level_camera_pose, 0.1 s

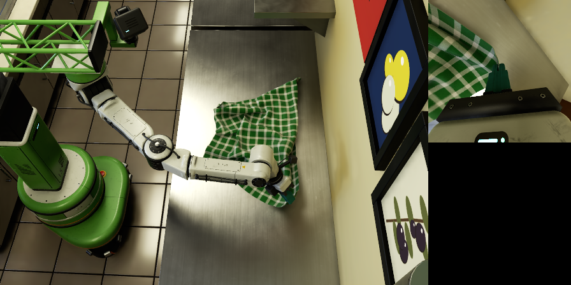R 204 1382 647, 47 85 -24, 57 -50 -65, 2. Camera 2339, -4 84 54, 100 5 0
R551845412547585476557450435002

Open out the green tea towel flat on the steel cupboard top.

R550850407553580471550443435004
